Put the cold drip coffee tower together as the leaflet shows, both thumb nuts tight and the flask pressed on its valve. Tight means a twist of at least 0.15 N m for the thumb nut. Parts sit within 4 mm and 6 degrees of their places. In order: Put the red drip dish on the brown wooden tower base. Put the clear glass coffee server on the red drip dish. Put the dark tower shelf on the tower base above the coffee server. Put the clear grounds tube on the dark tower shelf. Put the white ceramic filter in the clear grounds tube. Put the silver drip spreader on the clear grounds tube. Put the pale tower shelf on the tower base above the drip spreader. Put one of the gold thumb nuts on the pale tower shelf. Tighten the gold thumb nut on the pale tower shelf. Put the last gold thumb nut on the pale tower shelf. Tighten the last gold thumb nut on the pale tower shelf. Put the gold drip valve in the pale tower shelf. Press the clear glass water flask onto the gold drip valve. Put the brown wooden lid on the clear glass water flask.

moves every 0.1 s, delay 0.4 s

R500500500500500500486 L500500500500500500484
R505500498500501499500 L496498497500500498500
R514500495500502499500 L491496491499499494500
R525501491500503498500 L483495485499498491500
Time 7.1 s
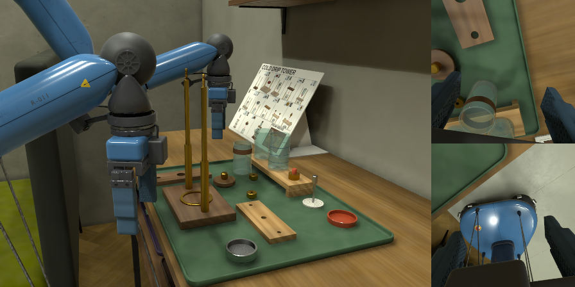C517 R471569376500600500492500400094e397536360 L501569498500600500508500600094e426528475

R534502488499504496500 L476493480499498489500
R541502485499505495500 L472492477499497488500
R545502484499506495500 L470491477500496488500
R546501484499506495500 L474491481500496489500
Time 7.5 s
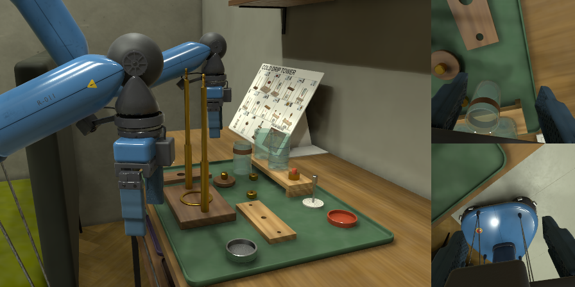C517 R479570374502600500488500401080e401535360 L496567493510599499506500600078e419531473

R546501484499506495500 L481493486499497490500
R546502484499506495500 L489496491499499494500
R547502485499506494500
R545502485498506494500 L500500500500500500500
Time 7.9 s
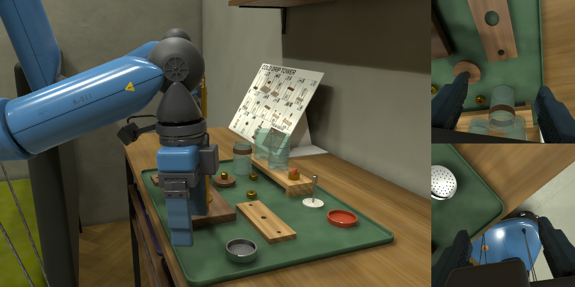C517 R499571367509600498479500402080e414530360 L484563484528596500500499600078e398537466

R542502485498505495500
R535501487499504496500 L500500500
R526500491499504497500
R516500495
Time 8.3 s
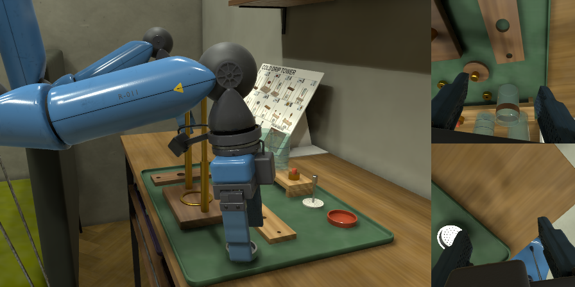C517 R519572360516599495471500404080e429522359 L482563482531595500500500600078e392538465

R506499498500501498500
hold
hold
hold
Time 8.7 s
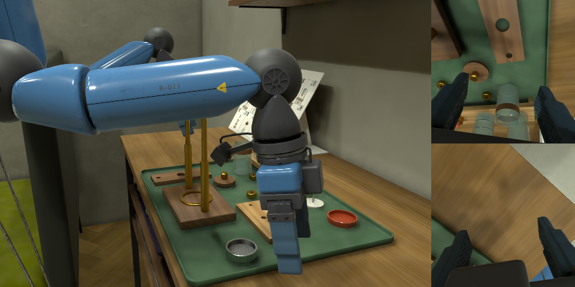C517 R529573357519598493466500406080e438514358 L482563482531595500500500600078e392538465

B502499505
B507496516
B513492531
B520489545
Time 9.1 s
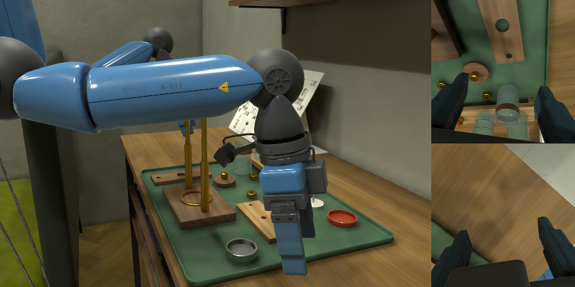C517 R529572357520598493466500406080e438515358 L482563483531595500500500600078e392538465

B525487556
B528486563
B529485568
R500500501 B529485568
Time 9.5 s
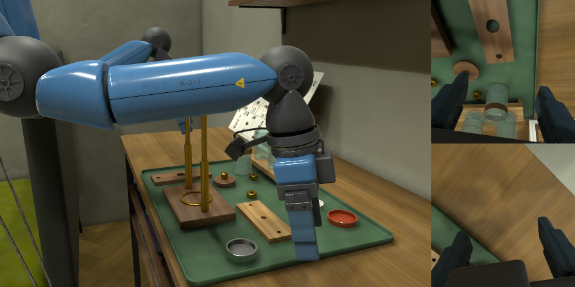C517 R538572369521598495475501403080e447515361 L480562490531595503491500600078e392538464

B527485564
B524487555
B519490544
B513493530
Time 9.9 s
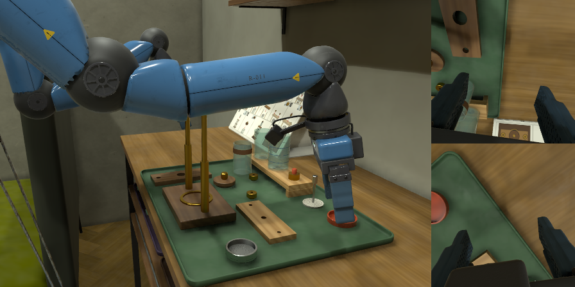C517 R558573402521598500497500400080e468514373 L474563507529595510468500595078e394538462

B506496515
hold
hold
hold
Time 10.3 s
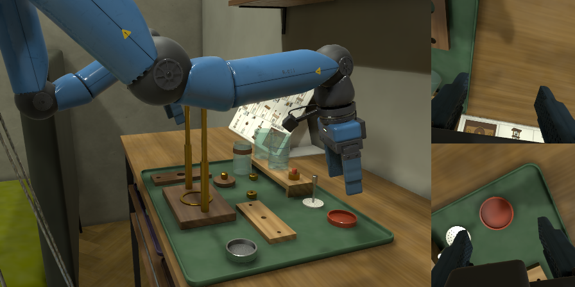C517 R565573422520598502509500400080e481514383 L469563515528595513457500590078e395538461

hold
hold
hold
R500503500e500503500 L500503500e500503500
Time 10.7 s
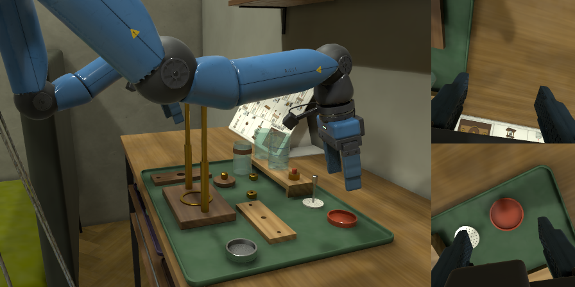C517 R564572422521598502510500400080e481514384 L468562515528595514457500590078e394538461

R499510500e500511500 L499510500e500511500
R499517500e500518500 L499517500e500518500
R500519500e500520500 L499520500e500521500
R500517500e500519500 L500518500e500519500
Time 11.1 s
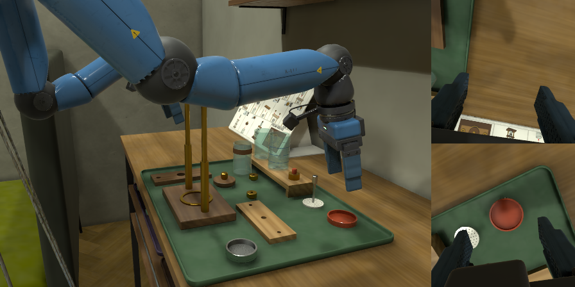C517 R565573422521598502509500400080e481515384 L469563515528595514457500590078e395539461

R500511500e500513500 L501511500e500512500
R500504500
hold
hold
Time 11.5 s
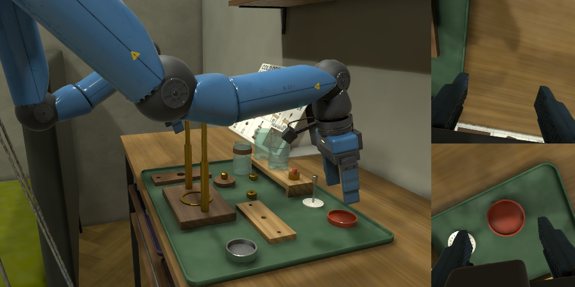C517 R565582422521598502509500400080e481523384 L468572515528595513457500590078e394547461

hold
hold
R501495501500501500500
R502489502500502500500
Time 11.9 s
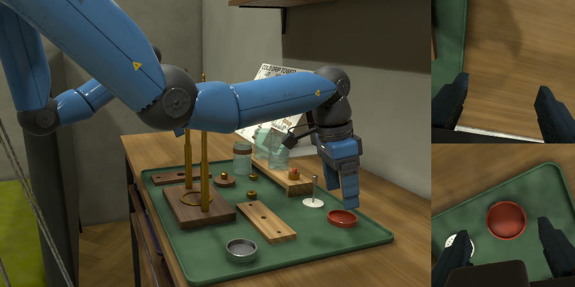C517 R565582422521598502509500400080e481524384 L468572515528595514457500590078e395548461

R500487500500502500500
R497490497
R497499496500499500500
R498506497500498500500
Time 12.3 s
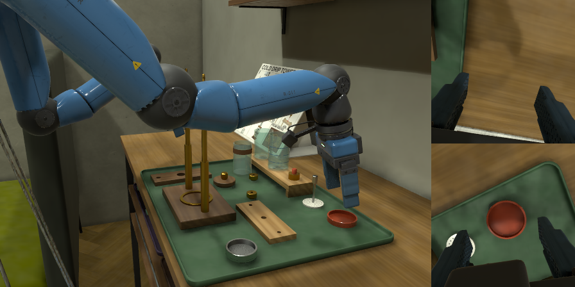C517 R565580422521598502508500400080e482524384 L468572515528595513457500590078e395548461

hold
R500502500
hold
hold
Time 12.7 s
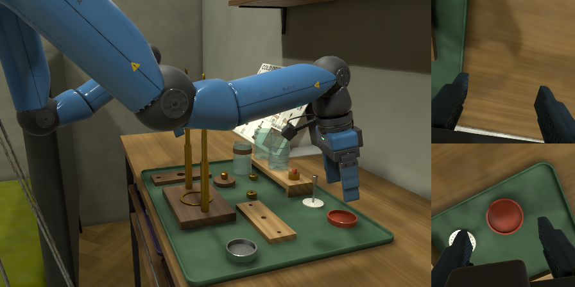C517 R564579421521598502509500400080e481525383 L468572515528595513457500590078e395548461

hold
hold
R501506500
R502512500
R502516500
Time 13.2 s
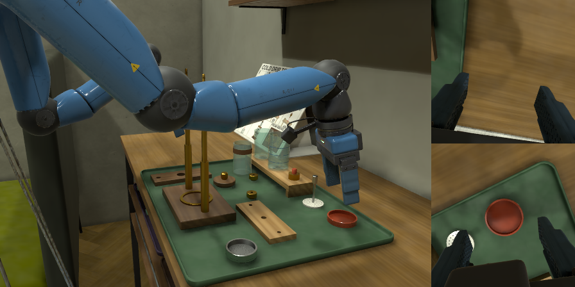C517 R564579421521598502509500400080e481525383 L468572515528595513457500590078e395548461

R503519500
R503519500
R503516500
R503513500
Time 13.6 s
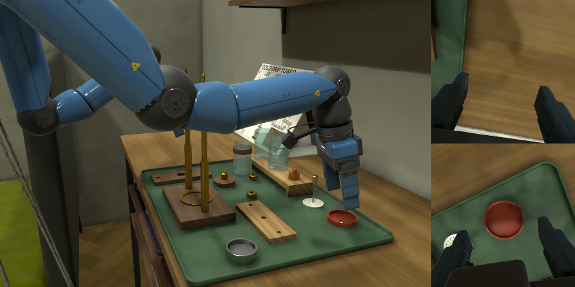C517 R565584421521598502509500400080e481524383 L468572515528595514457500590078e395548461

R502510500
hold
hold
R500500499499500500460
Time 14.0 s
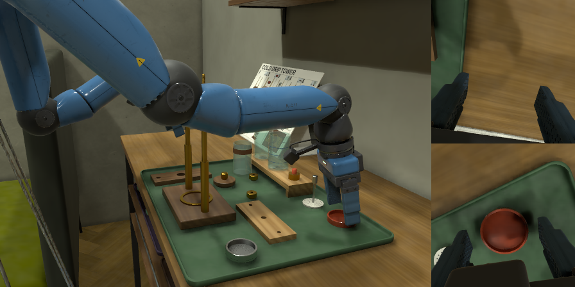C517 R566592421521598502509500400080e484522384 L468572515528595514457500590078e395548461

R500500499499500500460
R500499500500500500460
R499500500500500500460
R499500500500500500460
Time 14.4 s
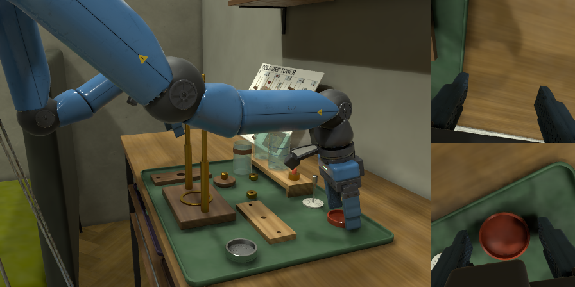C517 R567593421521598501509500400080e484521384 L468572515528595514457500590078e395548461

R500500500500500501490
R500500500500500501490
R500500500500500500490
hold
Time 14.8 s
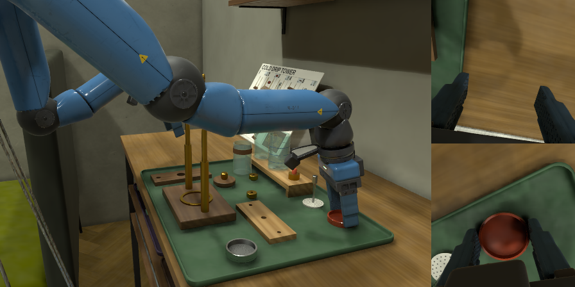C517 R567593421521598501509500400059e484522384 L468572515528595513457500590078e395548461

hold
hold
hold
hold
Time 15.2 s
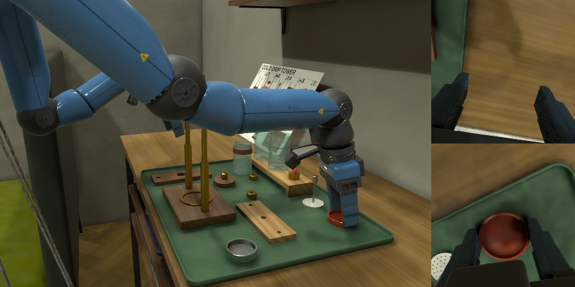C517 R567593421520598501509500400059e485521385 L468572515528595514457500590078e395548461

R500491500
R499481500
R496475499500499500500
R490473496500497500500
R478476491500496500500
R465481486500497500500
R457487482500497501500
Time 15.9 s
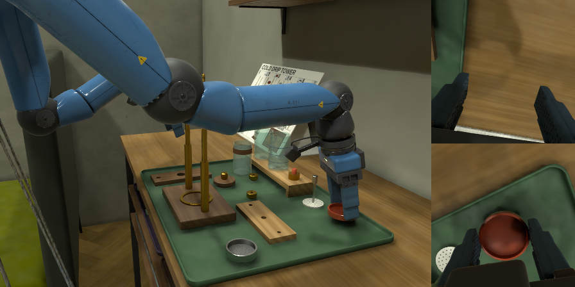C517 R566586421520598502509500400059e483523384 L468572515528595513457500590078e395548461

R453491479500496501500
R452495479500496501500
R452498481500496500500
R452499481500496500500
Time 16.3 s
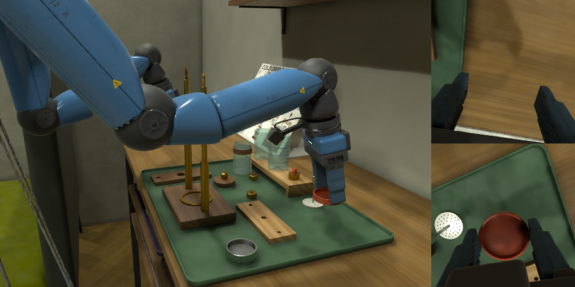C517 R552577415520598503515500401059e470534377 L468572515528595513457500590078e395548461

R451500481499496501500
R450501482499496501500
R451502482500496501500
R452502483500496500500
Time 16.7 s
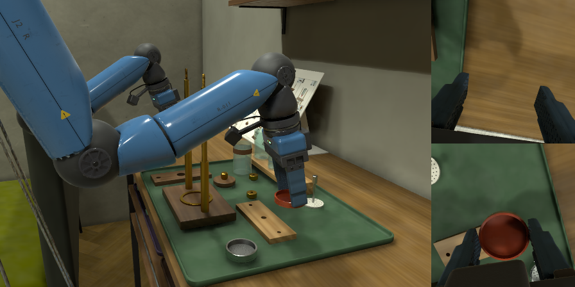C517 R531575406521598505521500402059e452544368 L468572515528595513457500590078e395548461

R456502484500496500500
R465501487
R475500491500498501500
R487501496
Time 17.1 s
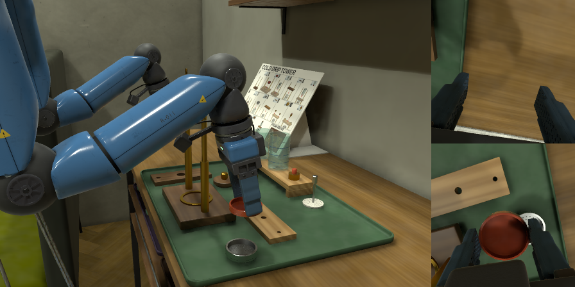C517 R507576397520598506528500404059e432548358 L468572515528595513457500590078e395548461

hold
hold
hold
hold
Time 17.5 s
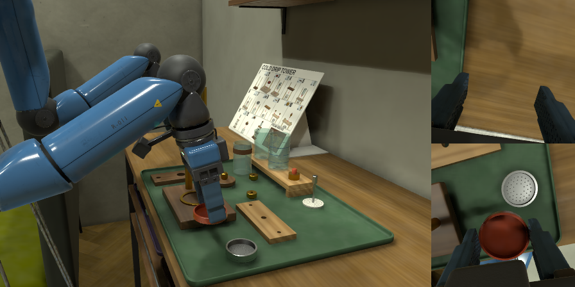C517 R498576393519598506530500405059e422548352 L468572515528595514457500590078e395548461

B497504500
B492512500
B486520500
B482526500
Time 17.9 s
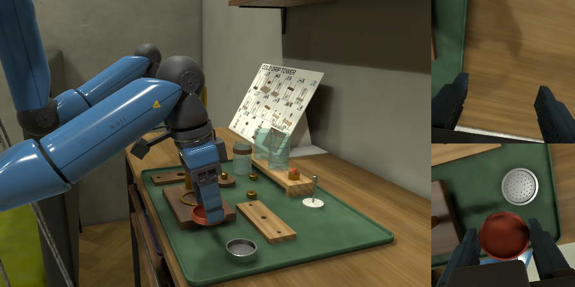C517 R498576394519598506530500405059e422548352 L468572515528595513457500590078e395548461

B479531500
B476534500
B475536500
B476535500
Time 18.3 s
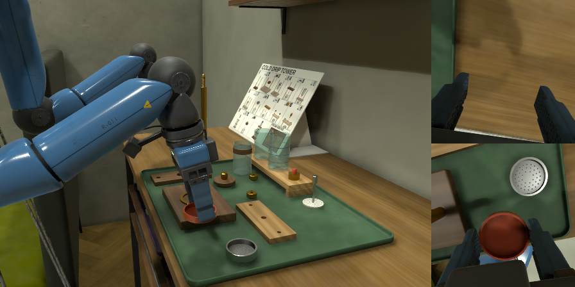C517 R489576400519598507530500405059e414548358 L459572522528595514457500590078e387548466

B477533500
B480529500
B484523500
R501500499 B488516500
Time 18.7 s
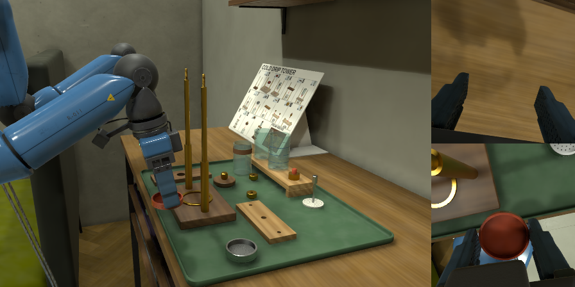C517 R472576411519598506530500405059e399548369 L443572533528595513457500590078e371548477

B494509500
hold
hold
hold
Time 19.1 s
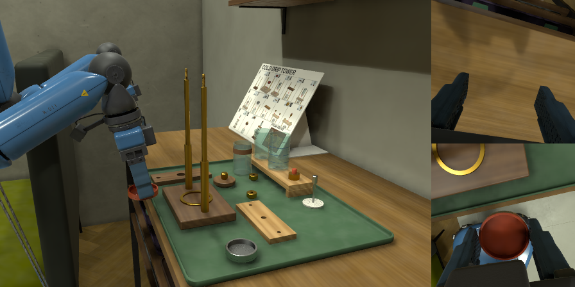C517 R463576418520598506530500405059e388548376 L433572539529595513457500590078e360548484

hold
hold
hold
hold
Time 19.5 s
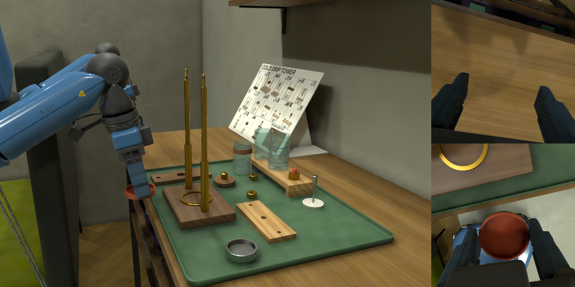C517 R464576417519598506530500405059e387548377 L434572539528595514457500590078e360548485

hold
hold
R506502506
R511503513500499500500
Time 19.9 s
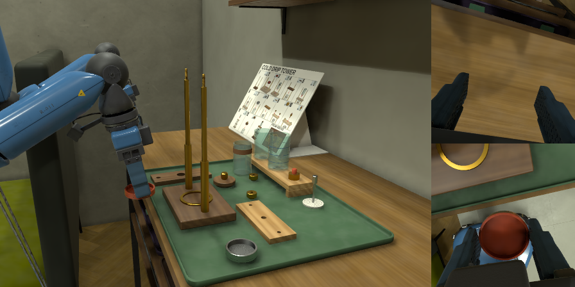C517 R463576418519598506530500405059e387548377 L433572540528595513457500590078e360548485

R519505520500498500500
R526506525500498500500
R532506526500498499500
R536506523501498499500
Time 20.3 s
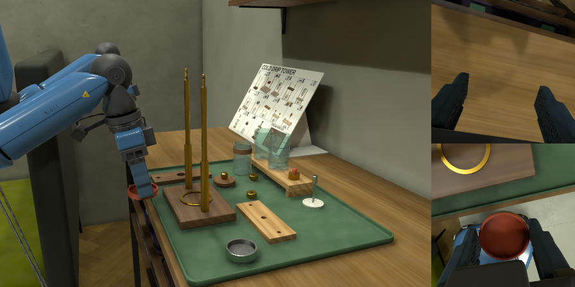C517 R466577420519598506531500405059e390548378 L433572539528595514457500590078e360548485

R536505518501498500500
R532505512
R522507507
R512509504500500499500
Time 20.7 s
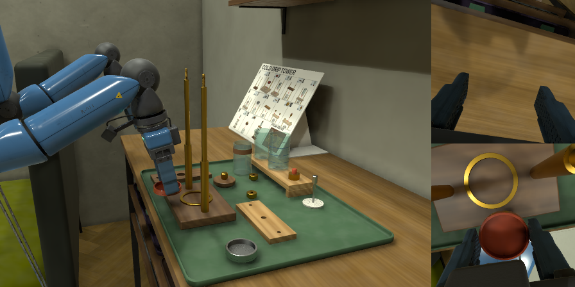C517 R481581433519598507534500406059e403547387 L434572540528595514457500590078e360548485

R504506502
hold
hold
hold
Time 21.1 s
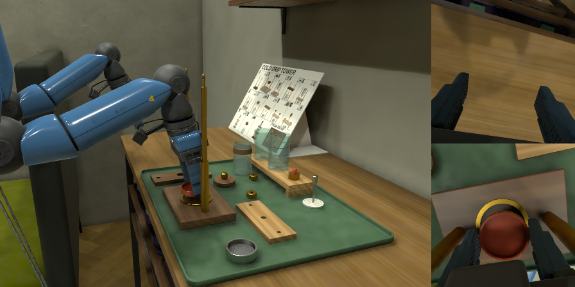C517 R490584436519598507535500406059e412545391 L434572540528595514457500590078e360548485

R500500500
R500502500
R500504501
R500505501
R500504501
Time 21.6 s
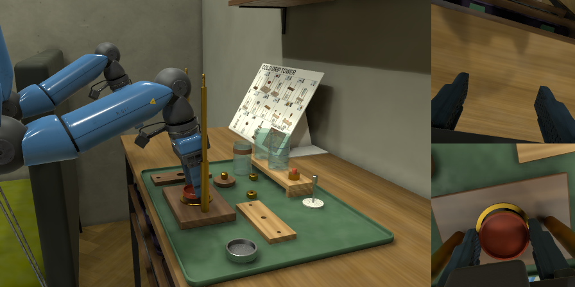C517 R490584436519598507535500406059e412545391 L433572539528595513457500590078e360548485

R499504500
R499504500
R500503500
hold
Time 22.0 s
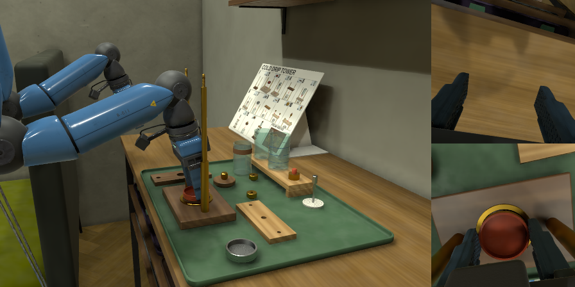C517 R490586436519598507535500406059e411545391 L433572539528595513457500590078e360548485

hold
R500500500500500500515
R500500500500500500509
hold
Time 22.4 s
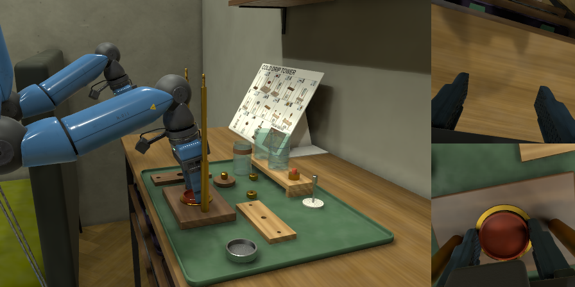C517 R490588436519598507535500406059e411545391 L433572539528595514457500590078e360548485

hold
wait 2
R499495499 L504499497
R497486499 L512497491
R494479498 L522495485500501499500
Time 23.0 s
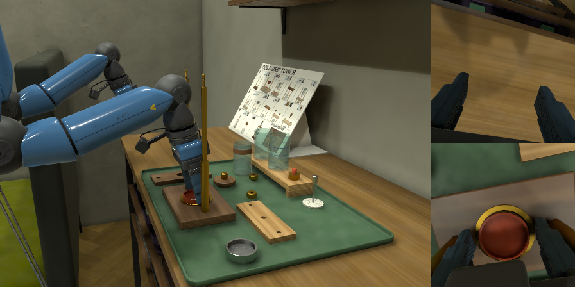C517 R490588436519598507535500406068e411545391 L433572539528595513457500590078e360548485

R492477497 L531493479
R485482494 L537491475500501500500
R476489491 L540490473501502499500
R470495484500499500500 L541490471
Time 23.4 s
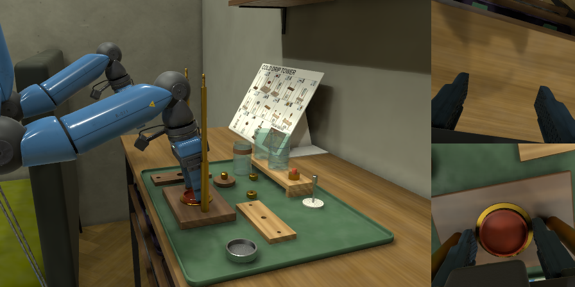C517 R489583436520598507535500406068e411545391 L437572537528595514457500590078e362548486

R469497476501497499500 L540489471500501499500
R473498466501495499473 L540489471
R480498458500494500500 L540490471499502500500
R485499454500494500500 L541491471
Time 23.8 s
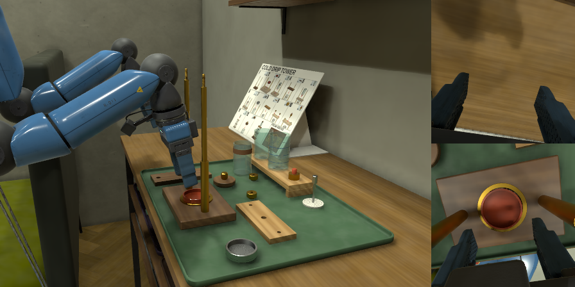C517 R480577432520598507535500406068e404547387 L454568526530595514459499591078e372546488

R487500454499494501500 L541492472500502500500
R488500454499495501500 L541492472
R490500456499496501500 L541493473499501499500
R492501462 L541496473499501499500
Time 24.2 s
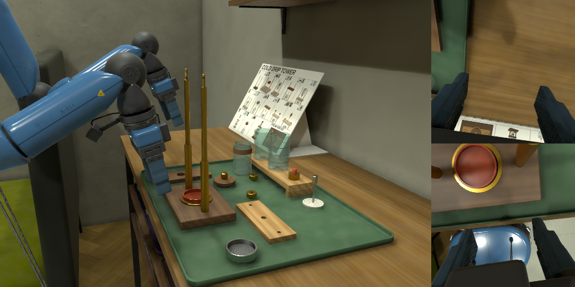C517 R470575416520597510542501409065e389548378 L472563513530595513461500592078e387542488

R494501471499499500500 L542498473500502499500
R496500482 L542502474
R499500492 L540508477500501499500
L533513484500501499500
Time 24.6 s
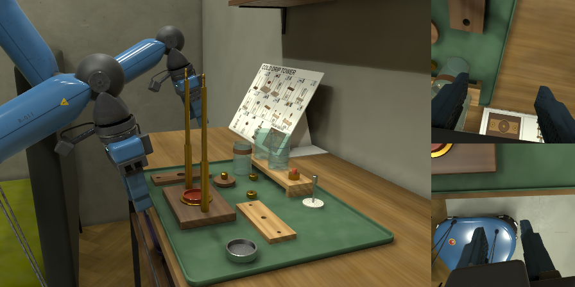C517 R465575396518598511549501413041e380547378 L491561501530595512462500593078e402534485

L523515492500501499500
L512512498
L504506501
hold
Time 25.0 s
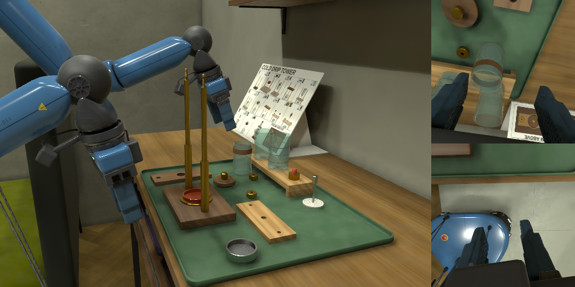C517 R464576389518598511549501413041e378547379 L510563490531594512464500593078e415525481

L499500501500500499500
hold
hold
L501505501
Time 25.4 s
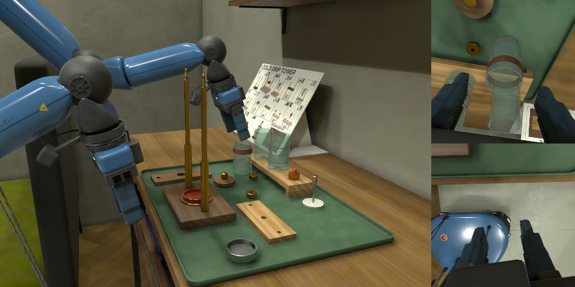C517 R464576390518598511549500413041e378547379 L515567489531594512465500594078e417523481

L503511501
L505515502
L505517502
L505518502
